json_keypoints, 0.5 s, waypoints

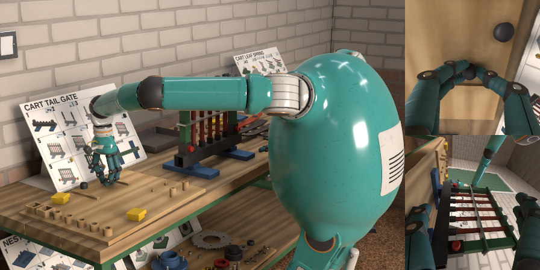R 287 -174 963, 23 95 21, -23 -16 96, 126, tips 0 -75 146, 12 74 147, -12 74 147. L 560 363 881, 0 0 -100, 100 3 0, 11, tips 0 13 144, 12 -13 146, -12 -18 147. Base. Camera -721 1568 1523, 58 -77 -28, -80 -60 -1
{"right": {"points": [259.6, -287.8, 937.5, 304.4, -162.5, 892.6, 270.1, -185.2, 1032.8], "thumb": [0.0, -75.0, 145.6], "index": [11.5, 73.7, 146.7], "middle": [-11.5, 73.7, 146.7]}, "left": {"points": [559.9, 363.3, 1001.1, 575.4, 363.5, 881.1, 544.0, 362.6, 881.2], "thumb": [0.0, 12.9, 144.5], "index": [11.5, -13.4, 145.9], "middle": [-11.5, -17.9, 146.6]}, "base": [0.0, 0.0, 0.000]}

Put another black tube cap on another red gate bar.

{"right": {"thumb": [0.0, -74.9, 145.6], "index": [11.5, 73.6, 146.8], "middle": [-11.5, 73.6, 146.8]}, "left": {"points": [533.6, 299.0, 1188.5, 543.9, 299.1, 1068.5, 523.9, 298.7, 1068.5], "thumb": [0.0, -4.0, 136.2], "index": [11.5, -1.7, 141.6], "middle": [-11.5, -2.1, 140.9]}}
